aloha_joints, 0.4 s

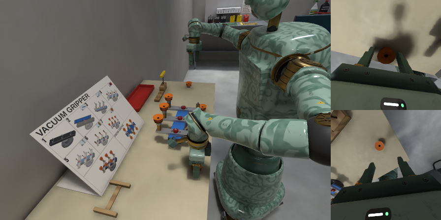R joints 102 83 -76 128 -126 128 36, 361 -363 182, 0 0 -100, -57 -82 0, 64. L joints 113 72 -121 119 110 -85 64, 410 351 27, 0 -1 -100, -13 -99 1, 64. Torso joints 285. Base. Camera 466 777 566, 8 -83 -55, -100 -5 -7
[1.965, 1.260, -2.106, 2.071, 1.912, -1.482, 1.109, 0.58, 1.777, 1.442, -1.331, 2.241, -2.192, 2.235, 0.629, 0.58, 0.285, 0.000, 0.000, 0.000]

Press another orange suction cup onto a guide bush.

[1.954, 1.262, -2.107, 2.068, 1.897, -1.468, 1.102, 0.58, 1.776, 1.442, -1.331, 2.241, -2.192, 2.235, 0.629, 0.58, 0.285, 0.000, 0.000, 0.000]
